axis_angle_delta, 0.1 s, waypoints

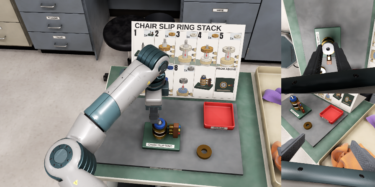R 637 27 191, 34 66 -67, 75 -62 -23, 128. L 642 464 151, 0 0 -100, 96 28 0, 30. Camera 72 284 1013, 58 23 -78, 31 -95 -5

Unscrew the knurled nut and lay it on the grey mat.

right position: 0.0 0.0 0.0; rotation: 0.49 -0.87 0.06 0.1
left position: -1.0 6.1 0.1; rotation: 0.00 0.00 -1.00 16.2; gripper: 1.9
